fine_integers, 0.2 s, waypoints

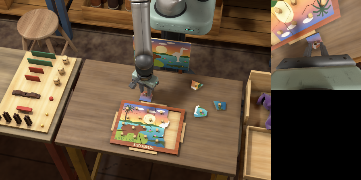R 521 -27 39, 0 0 -100, -34 -94 0, 28. Base. Camera 1502 222 1480, -55 -17 -81, -22 97 -5
52133,-2732,3931,-30903,5387,-13,2781,0,0,0

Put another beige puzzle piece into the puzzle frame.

52296,-2615,3231,-30903,5385,-16,2781,-1,19,0
